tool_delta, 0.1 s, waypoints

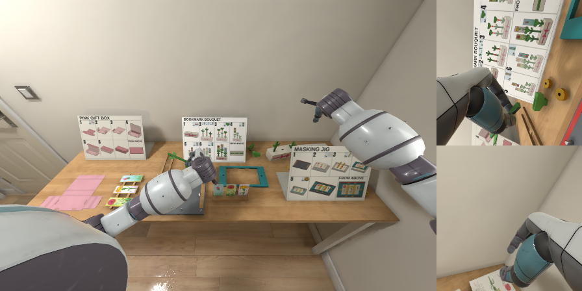R 523 390 670, 20 90 37, 62 -42 67, 17, tips 21 32 153, 23 84 155, 9 54 93. L -166 614 552, -70 66 28, -25 15 -96, 0, tips 21 -46 153, 24 -73 155, 9 -55 79. Base. Head 19 42. Camera 751, 0 66 75, 100 0 0

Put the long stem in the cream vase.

R542454466509497473500t500500500i500500500m500500500 L529489432515481511500t503487496i502513496m500499499 B500500500 E499500
